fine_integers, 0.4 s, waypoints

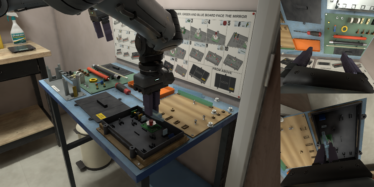R 229 -248 68, 0 0 -100, -100 1 0, 14. L 323 170 235, 19 -2 -98, 12 99 0, 94. Base. Camera -147 -679 385, 56 72 -41, 78 -62 -3
22942,-24800,6807,-22078,22344,-20,1428,32296,16994,23496,1794,29463,-175,9400,0,0,0

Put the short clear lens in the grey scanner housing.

19082,-24463,5657,-22168,22254,-20,1052,32341,16998,23520,1792,29451,-160,9400,0,-3,0
